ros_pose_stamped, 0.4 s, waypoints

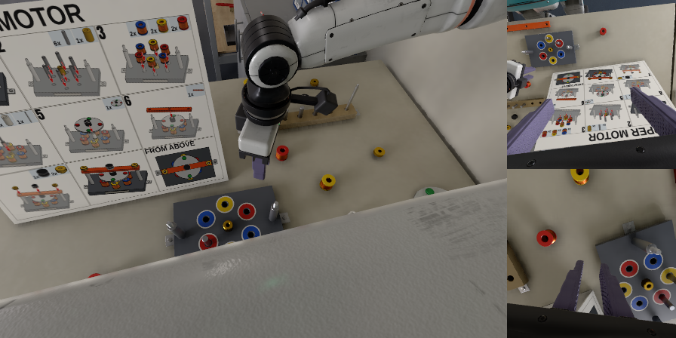R 374 -92 83, -1 0 -100, -86 50 1, 28. L 397 190 475, 0 0 -100, 0 100 0, 128. Base. Head -14 60. Camera 135 -16 507, 49 -12 -87, -24 -97 0
right_pose: {position: {x: 0.3740, y: -0.0919, z: 0.0830}, orientation: {x: 0.499, y: -0.867, z: -0.003, w: 0.002}}
right_gripper: {position: 0.0276}
left_pose: {position: {x: 0.3973, y: 0.1901, z: 0.4752}, orientation: {x: -0.001, y: 1.000, z: -0.001, w: 0.000}}
left_gripper: {position: 0.1280}
base: {forward: 0.0000, left: 0.0000, turn_left: 0.000}
head: {pan: -0.237, tilt: 1.047}

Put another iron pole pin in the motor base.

right_pose: {position: {x: 0.4950, y: -0.1723, z: 0.0854}, orientation: {x: 0.498, y: -0.867, z: 0.000, w: 0.000}}
left_pose: {position: {x: 0.3973, y: 0.1901, z: 0.4754}, orientation: {x: -0.001, y: 1.000, z: -0.001, w: 0.000}}
